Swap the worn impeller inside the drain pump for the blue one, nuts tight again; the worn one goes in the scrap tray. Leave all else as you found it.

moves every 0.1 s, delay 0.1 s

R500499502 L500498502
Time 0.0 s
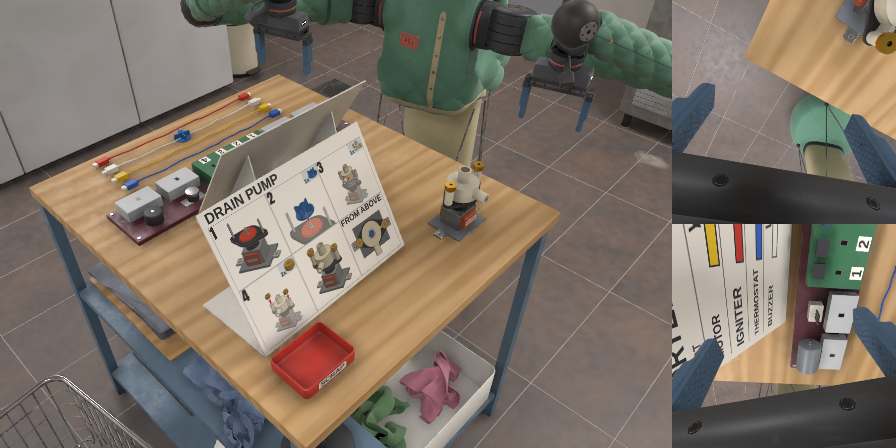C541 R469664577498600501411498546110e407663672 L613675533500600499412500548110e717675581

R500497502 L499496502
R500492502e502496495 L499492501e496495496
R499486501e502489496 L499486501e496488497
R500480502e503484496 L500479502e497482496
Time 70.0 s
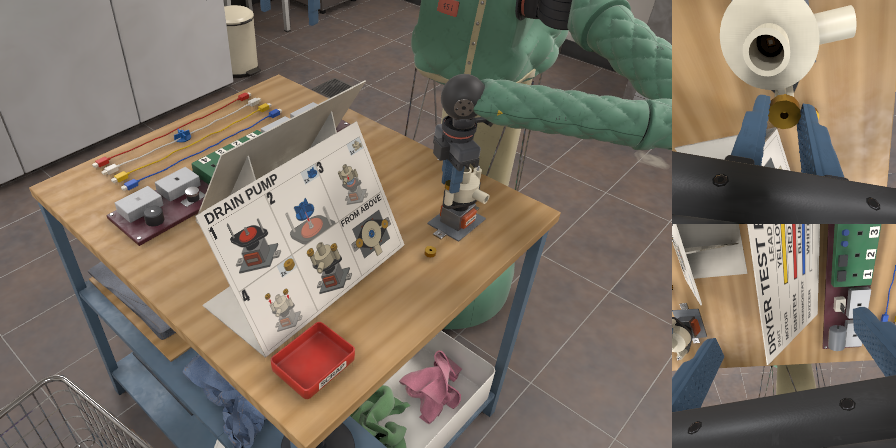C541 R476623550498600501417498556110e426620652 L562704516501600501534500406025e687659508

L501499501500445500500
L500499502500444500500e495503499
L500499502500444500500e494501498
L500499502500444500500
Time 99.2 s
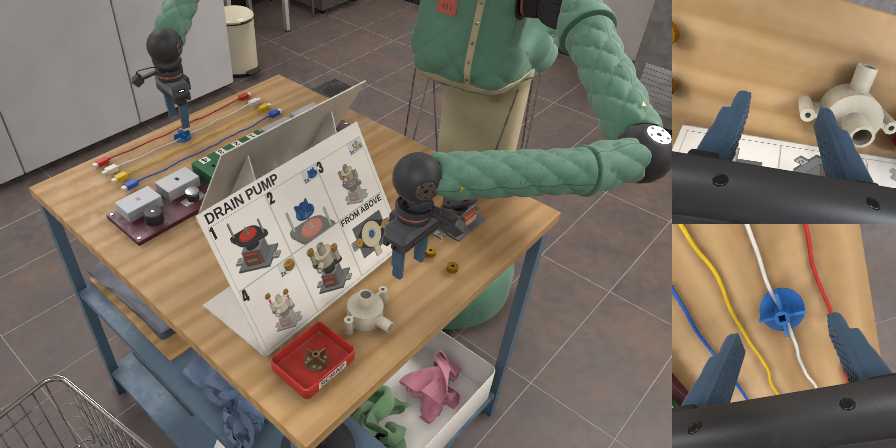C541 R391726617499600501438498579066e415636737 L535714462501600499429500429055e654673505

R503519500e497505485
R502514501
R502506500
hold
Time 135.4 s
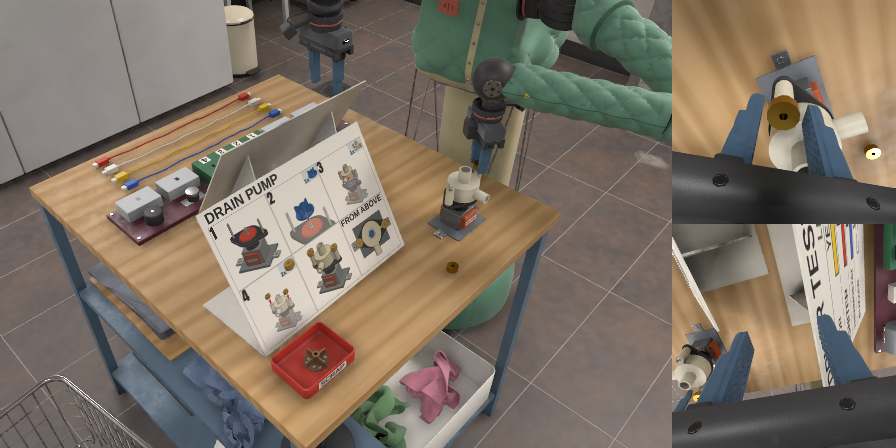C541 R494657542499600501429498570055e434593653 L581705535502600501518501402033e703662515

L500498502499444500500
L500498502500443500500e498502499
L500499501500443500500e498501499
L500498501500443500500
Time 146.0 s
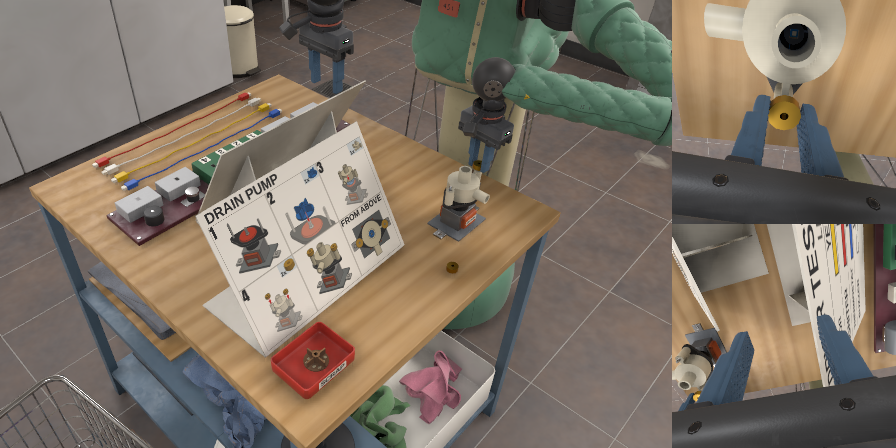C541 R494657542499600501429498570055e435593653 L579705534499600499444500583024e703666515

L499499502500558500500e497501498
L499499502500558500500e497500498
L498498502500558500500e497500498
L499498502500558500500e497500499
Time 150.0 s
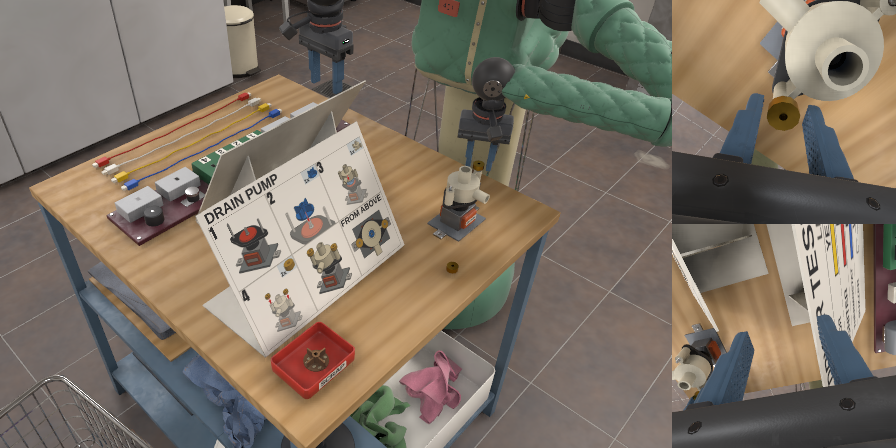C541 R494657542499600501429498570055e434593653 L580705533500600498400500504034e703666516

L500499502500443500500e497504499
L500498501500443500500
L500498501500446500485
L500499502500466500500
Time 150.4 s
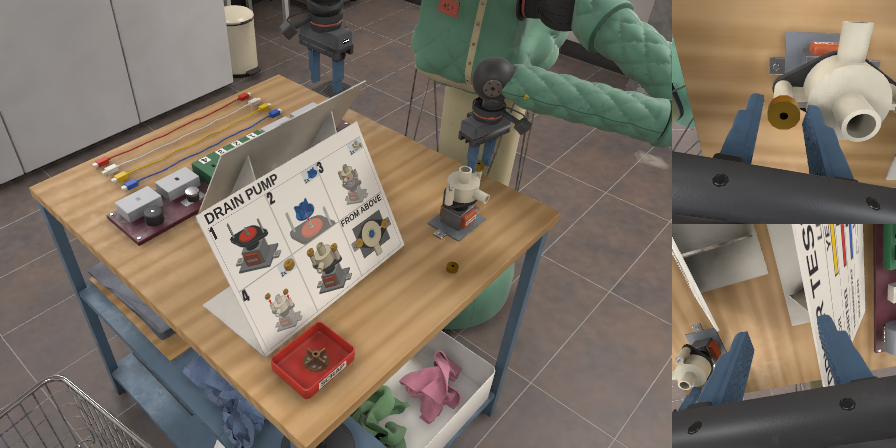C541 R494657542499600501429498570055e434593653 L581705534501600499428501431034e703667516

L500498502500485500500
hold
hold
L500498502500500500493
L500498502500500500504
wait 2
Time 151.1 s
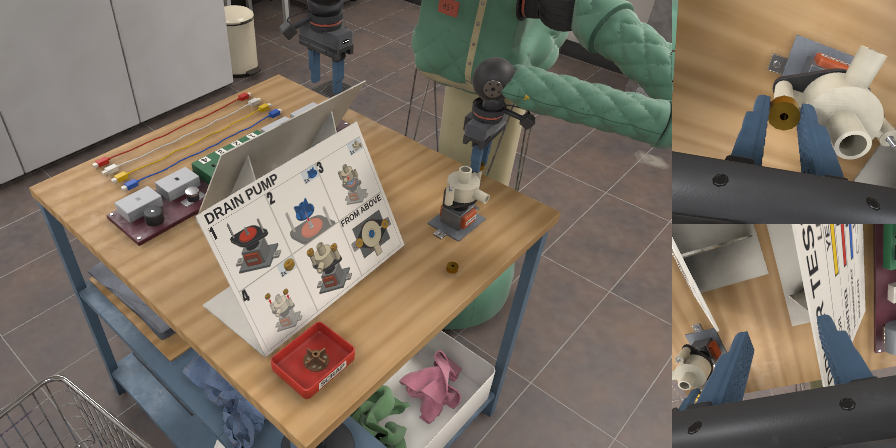C541 R494657542499600501429498570055e434593653 L581705534501600500438501422024e703668516

L500498502500524500500
L500498502500547500500
L500498502500556500500e497498498
L500498502500557500500e497497498
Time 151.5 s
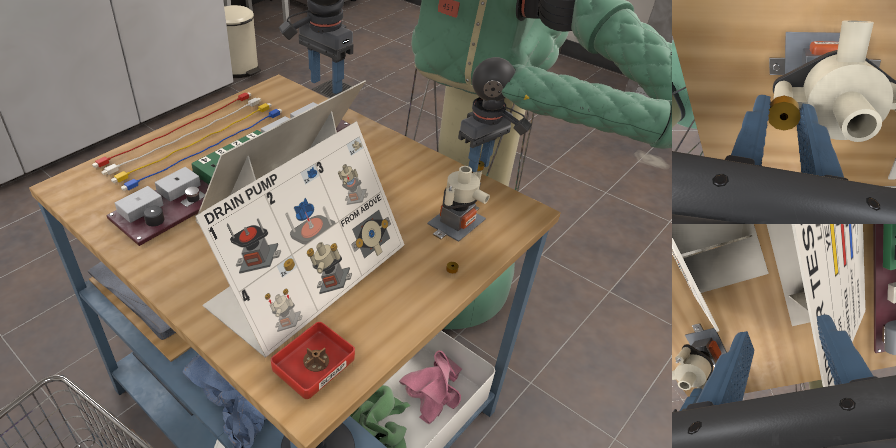C541 R494657542499600501429498570055e434593653 L580705533501600499407501464024e703667516

L500498502500557500500e497498499
L500498502500558500500e498499499
L500498502500558500500e498499499
L499499502500558500500e497501498
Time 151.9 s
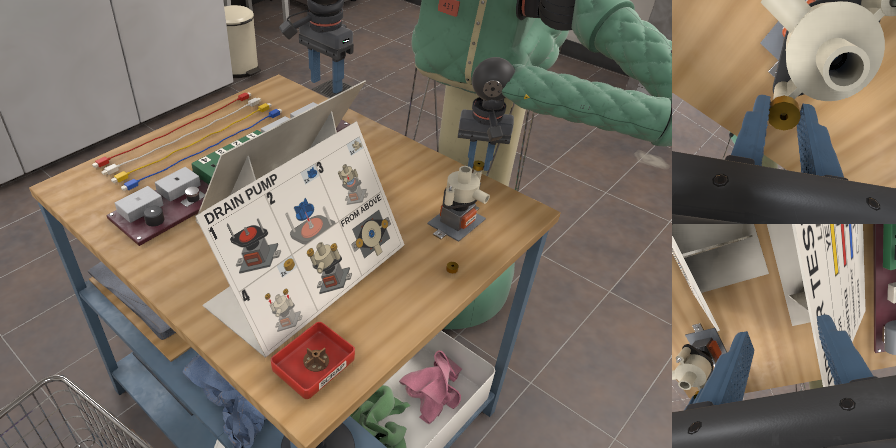C541 R494657542499600501429498570055e434593653 L579705533500600498411501545024e703666516

L499499502500557500500e498500498
L499499502500556500500
L499499502500558500500
L499499502500558500500
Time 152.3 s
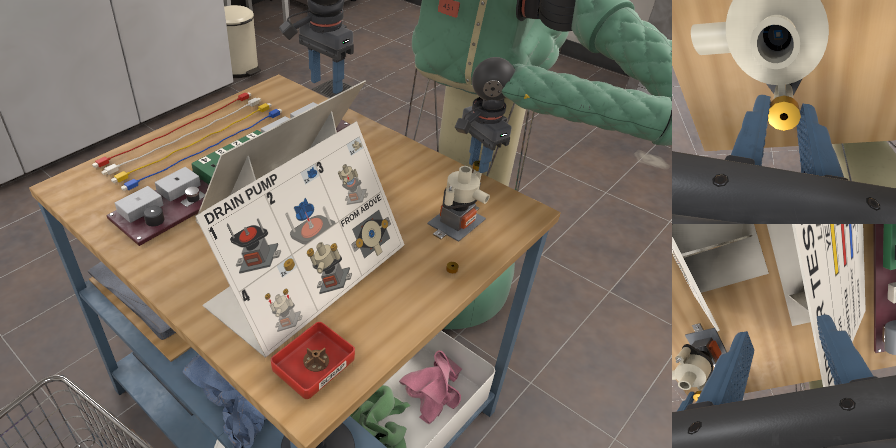C541 R494657542499600501429498570055e434593653 L579705534499600499474501597024e703665515

L500499502500557500500
L500499501500558500500e499498499
L500499501500557500500e498497499
L500498502500556500500e498499499
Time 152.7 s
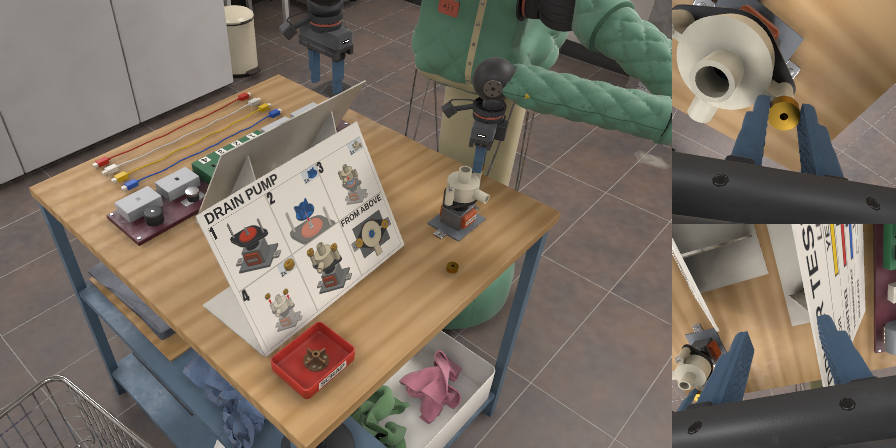C541 R494657542499600501429498570055e434593653 L579705535499600500554500584024e703664515

L499498502500557500500e497501499
L499498502500558500500e497501498
L499498502500558500500e497500498
L499498502500557500500e497501498
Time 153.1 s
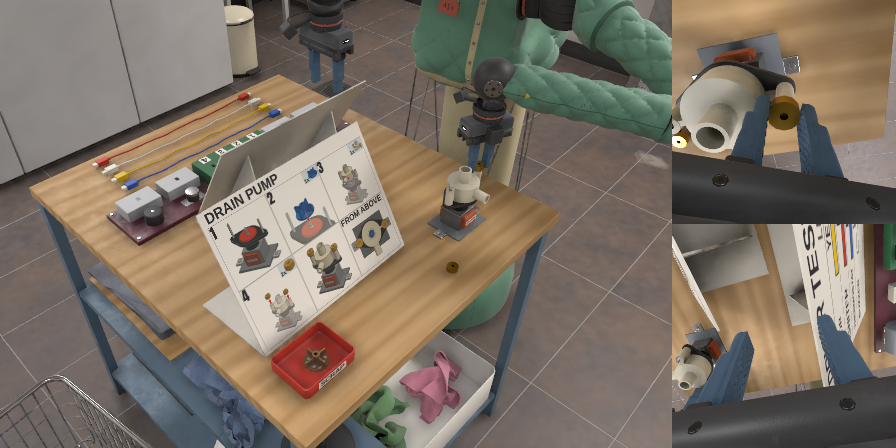C541 R494657542499600501429498570055e434593653 L579705535499600501597500526024e703663515

L499498502500556500500e497500499
L499498502500557500500e497500499
L500498502500558500500e497500499
L500498502500558500500e497500498
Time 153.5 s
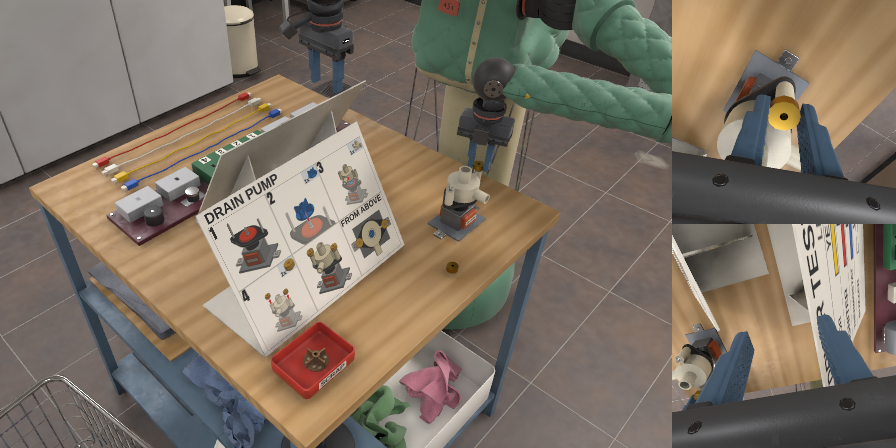C541 R494657542499600501429498570055e434592653 L580705535501600501579500438024e703662515

L500498501500557500500
L500498501500553500514
L500498501500535500510
L499498502500510500500
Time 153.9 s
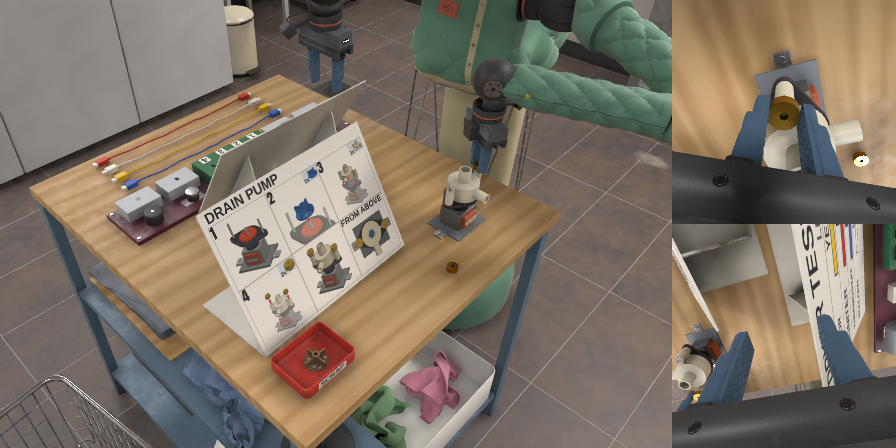C541 R494657542499600501429498570055e435593654 L581705535501600501522500403024e704662515

L499499502500480500500
L499499502500456500500
L500499501500445500500e497502500
L500498501500442500500e497500499
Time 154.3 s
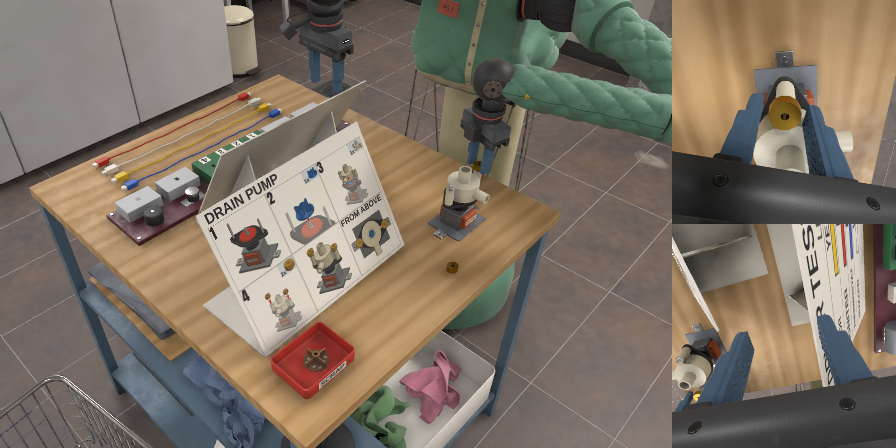C541 R494657542499600501429498570055e434593653 L580705535501600502564501423034e703663515

L500498501500442500500
L500499502500443500500
L500498502500443499500
L500499502500442499500
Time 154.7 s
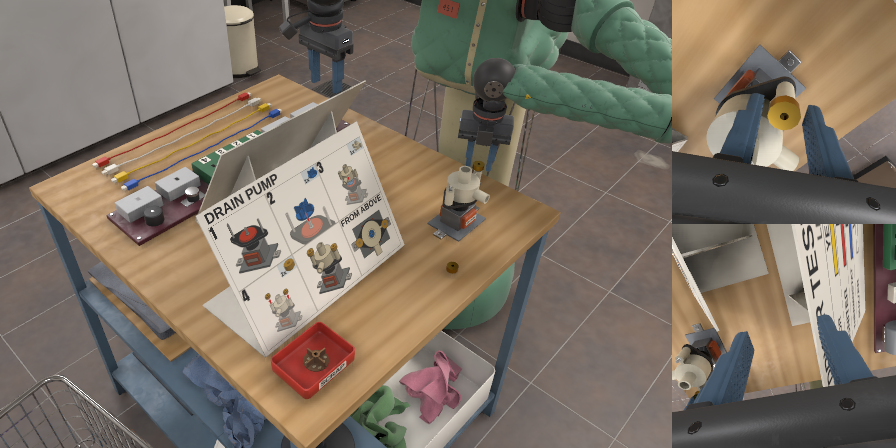C541 R494657542499600501429498570055e435593653 L580705535499600502599501485034e704663515

L499498501500442500500e496502499
L499498501500444500500e497501499
L500498502500442500500e497502499
L500499502500443500500e496505499
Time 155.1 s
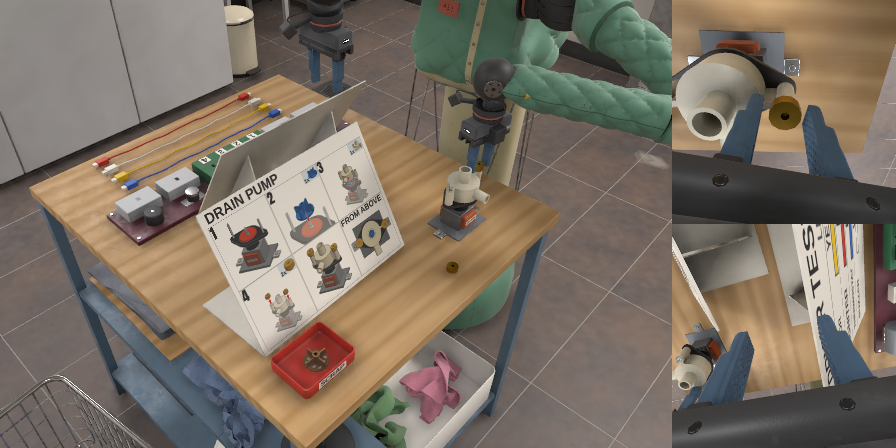C541 R494657542499600501429498570055e434593653 L579705535498600501570500571034e703664515

L500499501500442500500e496504500
L500498501500444500500e496504500
L500498502500443500500e496504499
L499499502500444500500e495505498
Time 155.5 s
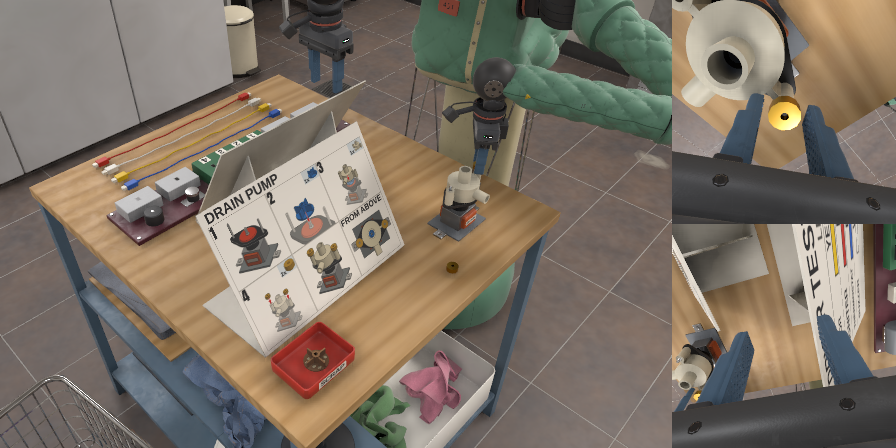C541 R494657542499600501429498570055e434593653 L579705534498600500494500600034e703665516

L499498502500443500500e495504499
L500498502500443500500e496503499
L500499502500442500500e496504499
L500499501500442500500e496506499
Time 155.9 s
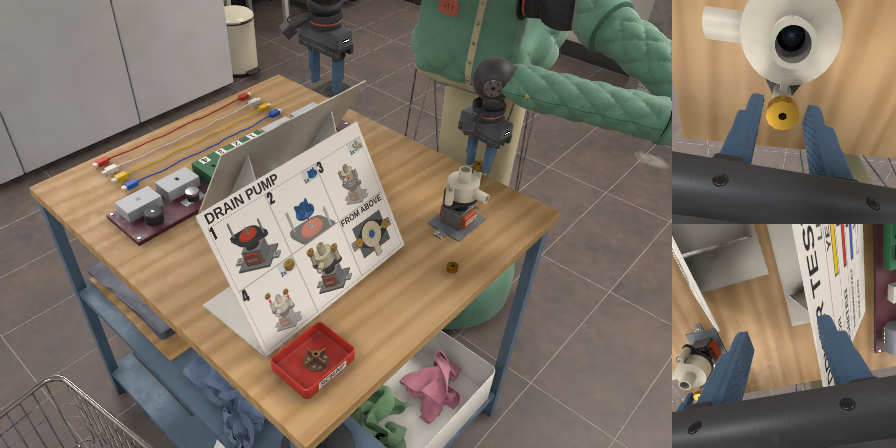C541 R494657542499600501429498570055e434593653 L579705534499600499429500571034e703665516

L500497501500442500500e496504499
L500499502500444500500e496504499
L500498502500444500500
L500498501500443500500
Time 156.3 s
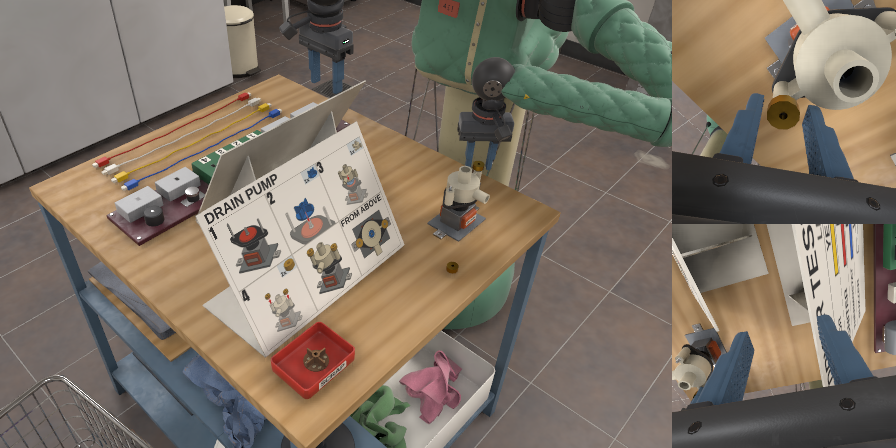C541 R494657542499600501429498570055e434593653 L580705533500600498400500495034e703666515

L500499501500442500500
L500499502500447500485
L500499502500465500500e497502499
L500498501500486500500
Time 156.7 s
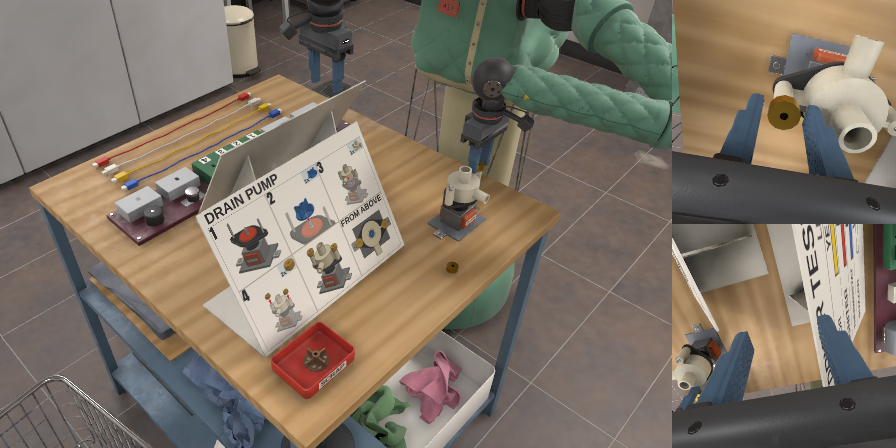C541 R494657542499600501429498570055e434593653 L581705534502600499435500424034e703668516

hold
L499498502
hold
hold
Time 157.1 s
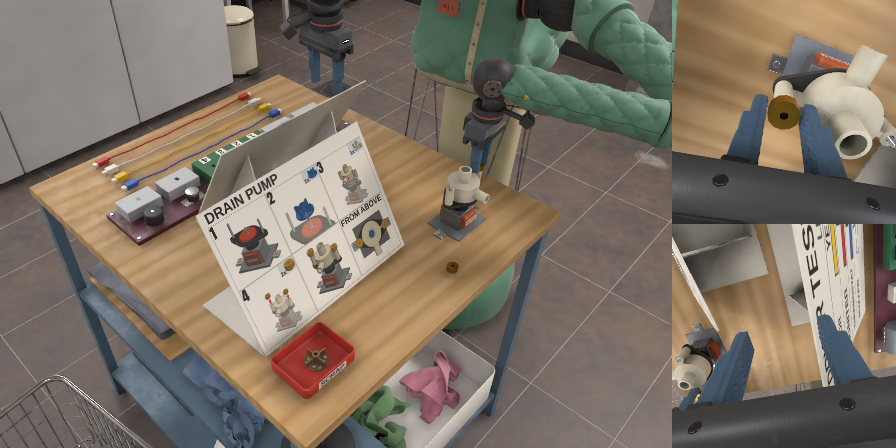C541 R494657542499600501429498570055e434593653 L581705534502600499438500422025e703668516

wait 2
L500499501500500500492
L500499501500504500500
L500499501500523500500
L500499501500543500500
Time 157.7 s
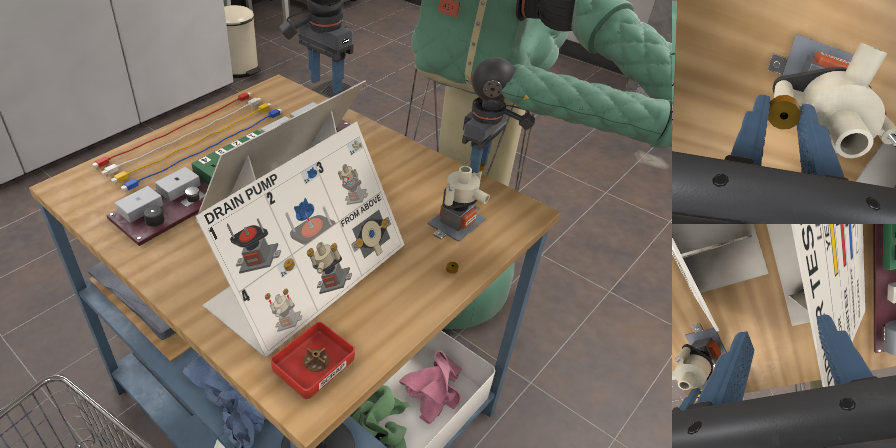C541 R494657542499600501429498570055e434593653 L581705534501600499433500425025e702668516

L499499501500553500500
L499499501500554500500e497498498
L499499501500556500500e498497498
L499499501500556500500e498498499
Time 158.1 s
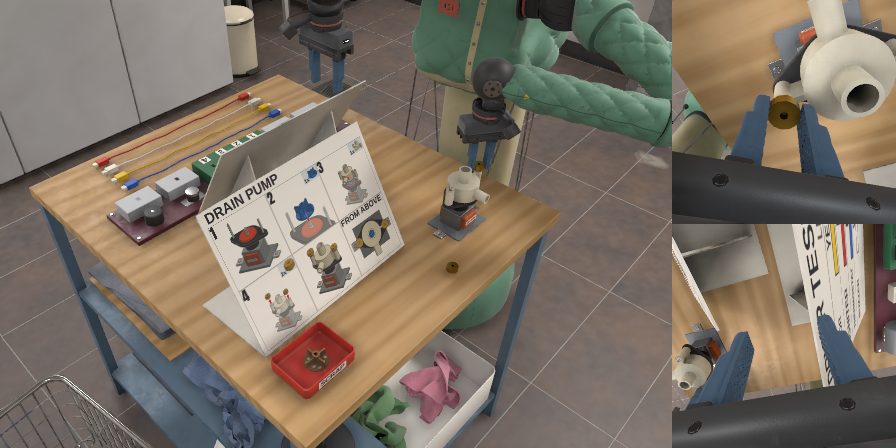C541 R494657542499600501429498570055e435593653 L580705533500600498400501503025e703666515

L499499501500555500500
L499499501500556500500
L499499501500555500500
L499499501500555500500
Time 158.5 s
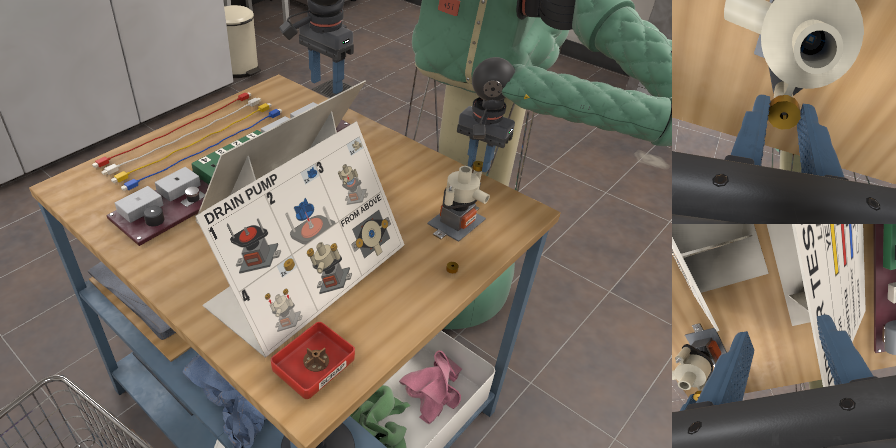C541 R494657542499600501429498570055e434593653 L579705533499600499433501574025e703666516

L499499501500555500500e498498498
L499499502500556501500
L499499502500556500500
L499499502500556500500
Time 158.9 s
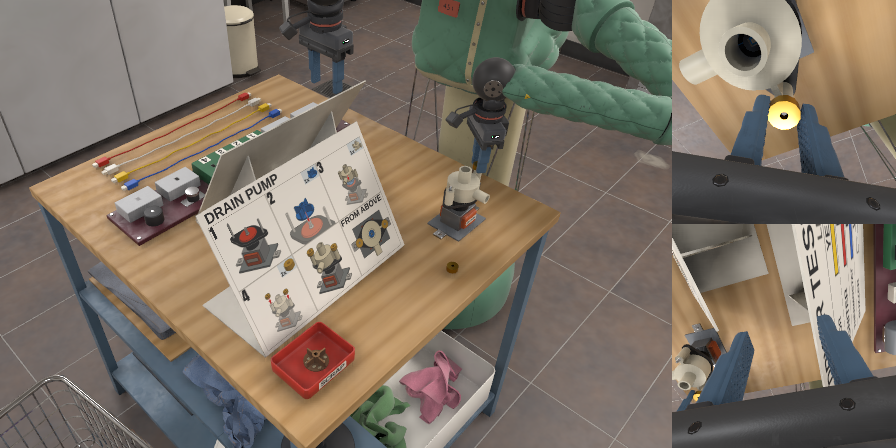C541 R494657542499600501429498570055e434593653 L579705534498600500497500600025e703665515

L499499502500556500500
L499499502500556500490e498498499
L499499502500555500500e498497498
L499499502500556500500e498499498
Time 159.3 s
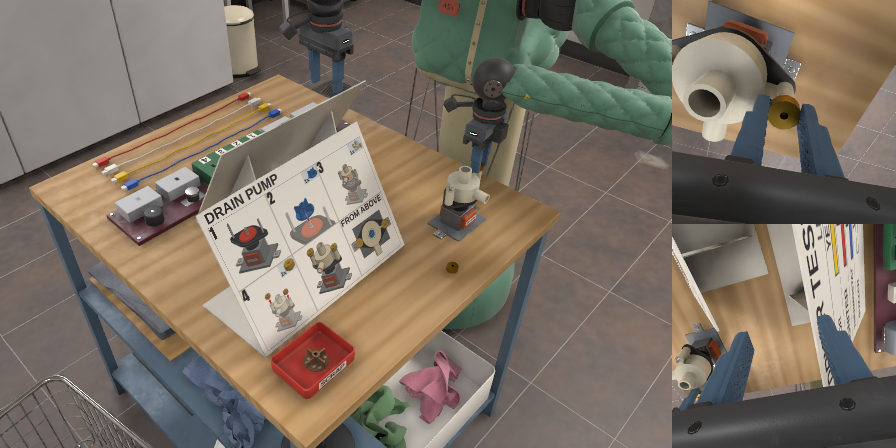C541 R494657542499600501429498570055e434593653 L579705535499600501570500571025e703664515

L499499502501557500500e497502499
L499499502501555500500e498500499
L499499502500553500500
L500499502500549500500
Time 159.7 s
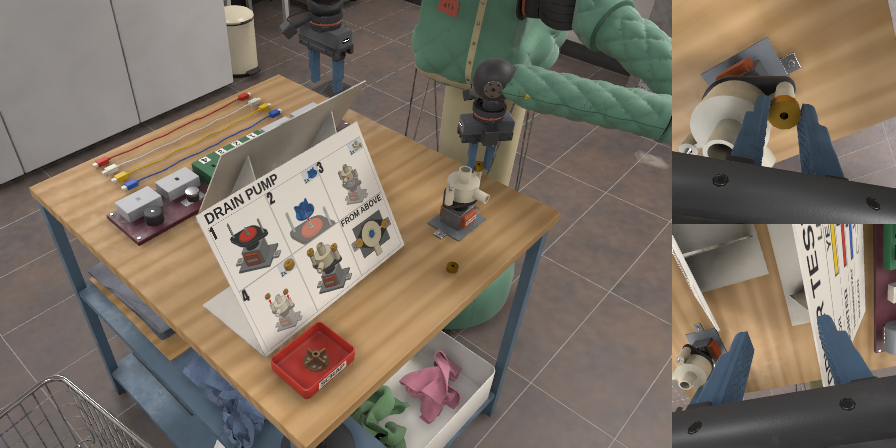C541 R494657542499600501429498570055e434592653 L580705535500600502600500499025e703663515

L500499502500542500500
L500499502500535500500
L500499502500527500500
L500499502500520500500
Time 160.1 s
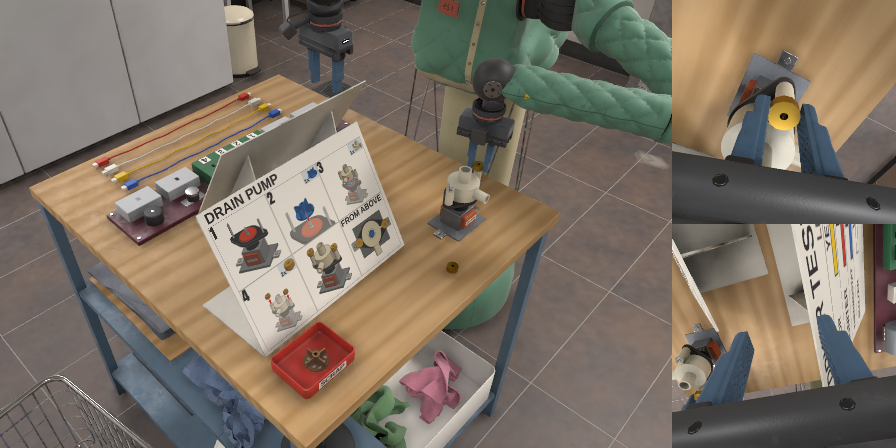C541 R494657542499600501429498570055e434593653 L580705535501600502582500442024e703663515

L500499501500512500500
hold
hold
L500499501500501500518
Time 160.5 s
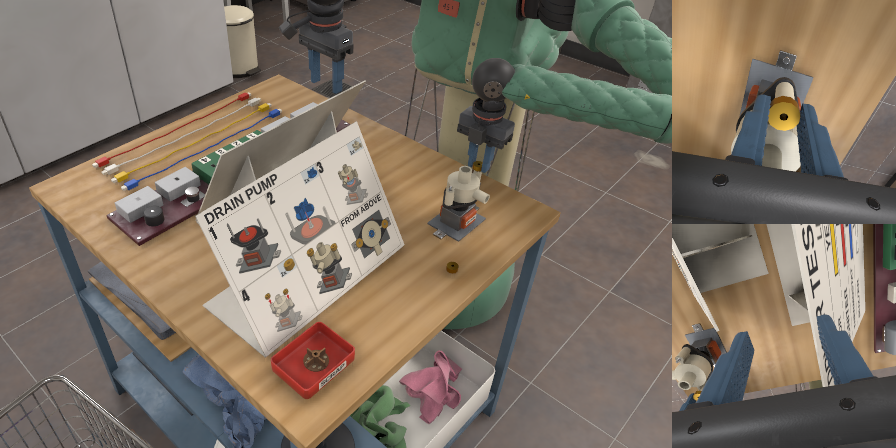C541 R494657542499600501429498570055e434593653 L580705535501600502576500435024e703663515

hold
hold
hold
L499497502
L499488503
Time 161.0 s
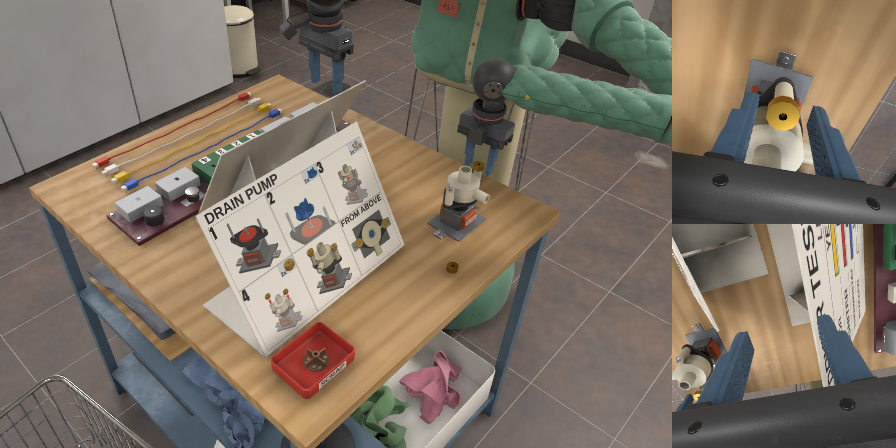C541 R494657542499600501429498570055e434593653 L581705535501600502575500434042e703663515

L499478502
L499473501500498500500e495489496
L499474498500495500500
L497479490499486500500
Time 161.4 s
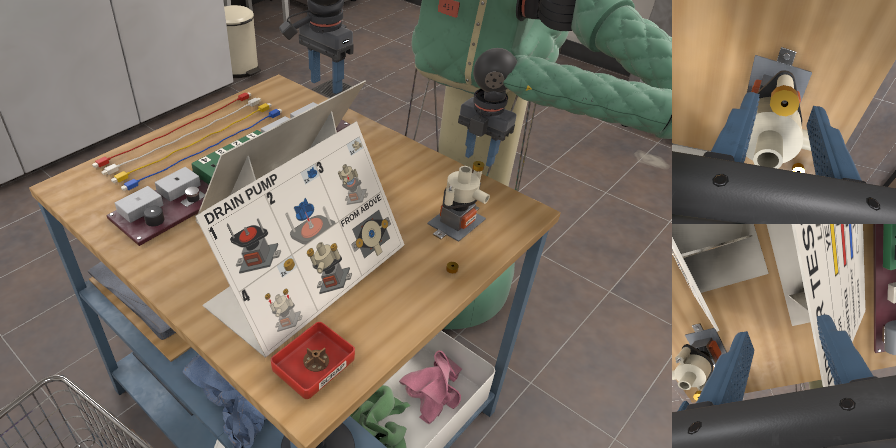C541 R494657542499600501429498570055e434593653 L580697535501600502577501436042e702659514

L494486482500475500500
L490493473500464500500
L487497468500456500500
L486499466500452500500
